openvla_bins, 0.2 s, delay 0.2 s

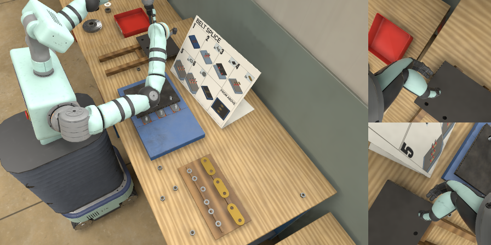R -111 -339 1384, -16 -27 95, 13 95 29, 38, tips 13 14 104, 18 64 105, 4 65 105. L -157 -521 1506, 24 96 14, 21 8 -97, 38, tips 13 -14 104, 18 -65 106, 3 -65 105. Base. Camera 1887, 0 -55 -83

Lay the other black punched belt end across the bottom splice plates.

127 133 135 128 128 128 120 128 128 128 128 128 128 128 128 128 127 133 135 128 128 128 121 128 128 128 128 128 128 128 128 128 128 128 128
